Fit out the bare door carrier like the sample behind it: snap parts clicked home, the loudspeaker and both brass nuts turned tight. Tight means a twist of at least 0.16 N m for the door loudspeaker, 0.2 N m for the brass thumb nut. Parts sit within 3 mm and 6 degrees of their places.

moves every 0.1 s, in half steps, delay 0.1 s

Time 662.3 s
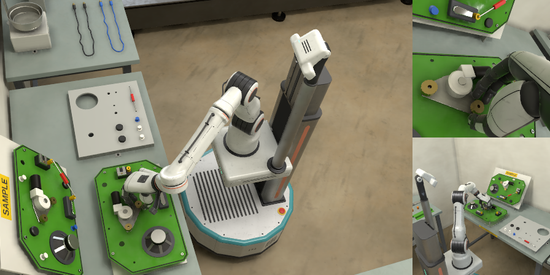C554 R469888450500600501410500543025t521543677i534589678m509590678r486557593l470556585e557797523

R502498502500506500500t500501499i500494500m500495500
R500498502500504500500i500499500m500495500
R500498502500504500500m500499500
R502498502500508500500t502517495i498492497m500495497r500500499l500500498
R502498502500512502500t503529491i497486495m500490495r500500496l501500496
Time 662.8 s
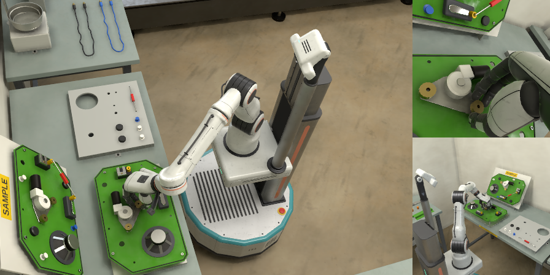C554 R469888450500600501413500549019t521545676i534585678m509585678r486557593l470556584e556798522

R500498502500518500500t503526492r500500496
R500496502500522500500t504528491i497485495m499489495r500500496l501501496
R500496502500524500500t505532489i497483494m499487494r500500496l501501496
R500498502500526500500t505535486i497481493m499486493r500501496
R500498502500528500500t506538484i496479492m500484492r500501496l500501497
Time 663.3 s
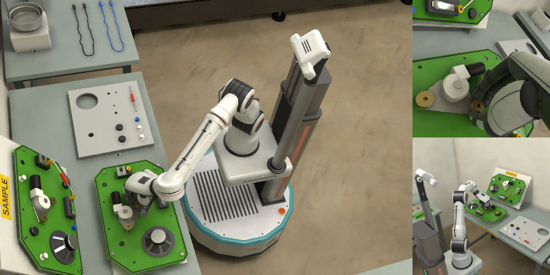C554 R470888450500600500423500564015t520548676i534585678m508584677r486557587l470557578e554801518

R499498504500526500500m500485493r500501496l500501497
R497496504500524500500r500501496l500501497
R497496504500522500500r499501497l500501497
R497498504500522500500
R499498504500518498500r499502498l500501498
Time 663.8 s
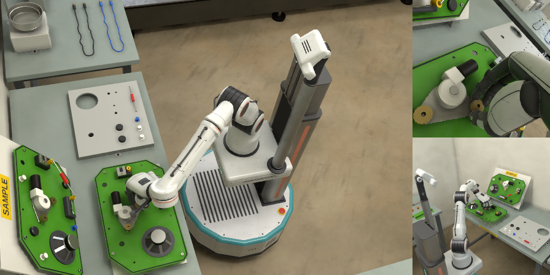C554 R470888449500600500442500581015t520548676i534585678m509584677r486558581l469559573e549806511

R499496504500516498500
R499496504500516500500
R499498504500516500500
R499498504500516500500
R499496504500516500500
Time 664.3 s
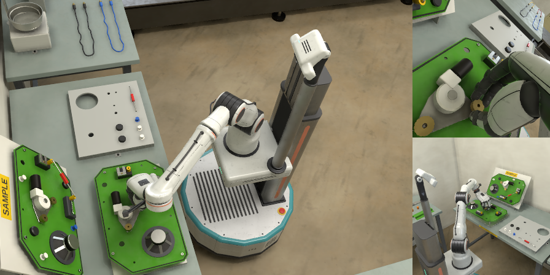C554 R470888449500600500453500588015t520548676i534585678m509584677r485560580l469559572e547809508

R499498504500516500500
R499498504500516500500
R499498504500516500500
R499498504500516498500
R499498504500516498500t508538485r500502499
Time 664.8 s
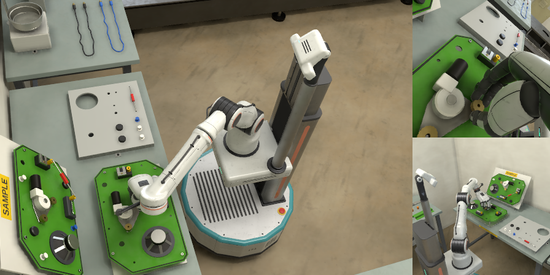C554 R470888449500600500468500595015t519548676i534585678m509584677r485560580l469559572e543813505

R499498506500516500500
R499498506500518500500
R499498504500518500500
R499498504500516500500
R499498506500516500500
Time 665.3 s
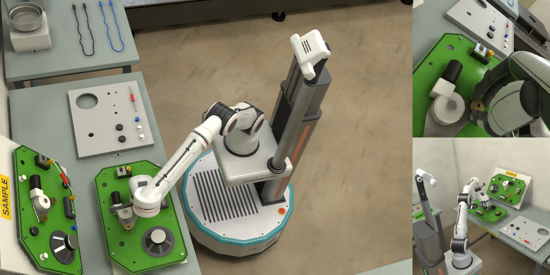C554 R469888449500600501483499599015t519548676i534584678m509584677r486561579l469559572e540817502

R499496506500516500500
R499496506500512500500
Rt510538484
hold
R499498506500502500500
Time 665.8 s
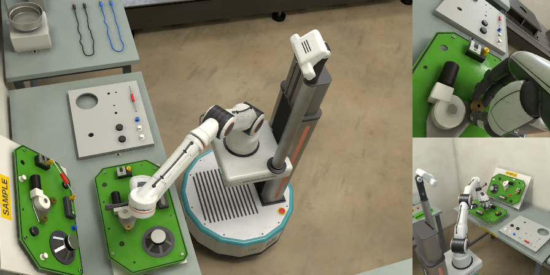C554 R469888449500600500491500600015t519548676i534584678m509584677r486561579l469559572e539819501

hold
R502498502500500500500
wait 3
Rt507524492i497487495m499491496
Rt501504499i499498499m500498499
Rt500499500i500501500m500501500
Rt500499500i500501500m501501500
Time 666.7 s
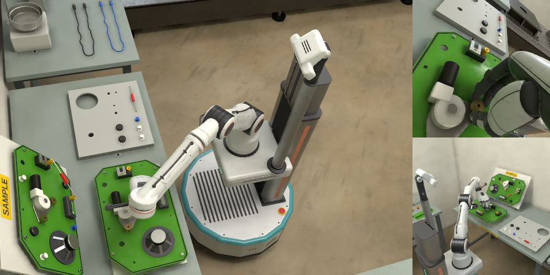C554 R469888449500600501490499600016t519547676i535585678m508584677r486561579l469559572e538819501

Rt500499500i500502500m500502500
Rt500499500i500502500m500502500
Rt501494500i499507500m500508500r500498503l501498503
Rt502493500i499506500r500498505l500498504
Rt502496500i499504500m500504501r500497510l501497508
